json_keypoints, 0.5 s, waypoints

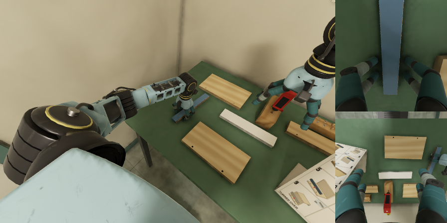R 526 -17 336, 0 0 -100, 0 100 0, 112, tips 19 -66 131, 19 66 131, -19 66 131, -19 -66 131. L 535 314 15, 0 0 -100, -12 -99 0, 55, tips 19 36 131, 19 -35 131, -19 -35 131, -19 35 131. Base. Head 42 52. Camera 111 51 670, 46 40 -79, 66 -75 0
{"right": {"points": [526.2, -16.9, 455.6, 526.0, -83.0, 335.7, 526.0, 48.7, 335.4], "thumb": [18.6, -65.9, 131.2], "index": [18.6, 65.7, 131.2], "middle": [-18.6, 65.7, 131.2], "ring": [-18.6, -65.7, 131.2]}, "left": {"points": [535.1, 314.7, 135.2, 530.6, 277.0, 15.3, 539.5, 351.5, 15.0], "thumb": [18.6, 35.9, 131.3], "index": [18.6, -35.4, 130.8], "middle": [-18.6, -35.4, 130.8], "ring": [-18.6, 35.3, 130.8]}, "base": [0.0, 0.0, 0.000], "head": [0.725, 0.913]}

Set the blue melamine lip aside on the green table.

{"right": {"points": [526.0, -16.9, 455.7, 525.9, -82.9, 335.8, 525.8, 48.8, 335.6]}, "left": {"points": [535.0, 314.8, 135.3, 531.7, 285.9, 15.4, 538.5, 342.8, 15.2], "thumb": [18.6, 26.3, 131.3], "index": [18.6, -26.3, 130.8], "middle": [-18.6, -26.3, 130.8], "ring": [-18.6, 26.2, 130.9]}, "base": [0.0, -0.1, 0.000]}
